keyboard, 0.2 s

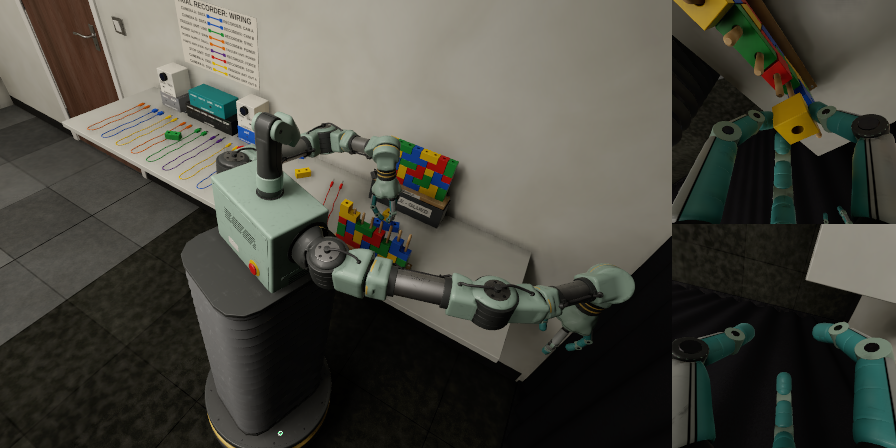R 662 849 508, -4 100 -4, 75 6 66, 67, tips 0 -42 147, 36 21 147, -36 21 146. L 256 840 940, 18 97 -14, 63 0 78, 29, tips 0 36 147, 13 -9 148, -13 -9 148. Base. Camera 1069, 7 69 72, 100 -10 0

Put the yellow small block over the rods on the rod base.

L> d6 f1 s5 q2 x15
